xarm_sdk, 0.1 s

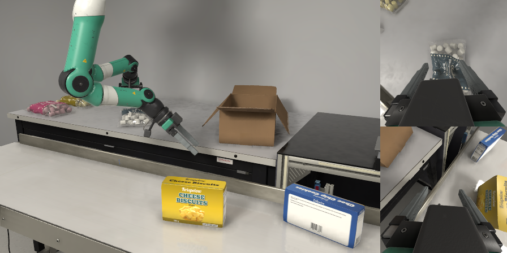R 279 -232 165, 65 -26 -71, -37 -93 0, 80. L 180 422 224, 11 62 -78, 99 -16 0, 80. Base. Camera -134 -1379 581, 32 91 -27, 94 -33 -1
right.set_servo_cartesian([279.0, -231.9, 165.3, 179.8, -44.8, -21.8])
right.set_gripper_position(850)
left.set_servo_cartesian([179.7, 421.8, 223.6, 179.6, -38.9, 80.9])
left.set_gripper_position(850)
base.move(0.0, 0.0, 0.0)

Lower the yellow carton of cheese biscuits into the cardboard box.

right.set_servo_cartesian([275.2, -239.6, 163.0, 179.7, -47.0, -21.7])
left.set_servo_cartesian([179.6, 421.8, 223.4, 179.7, -38.9, 80.9])
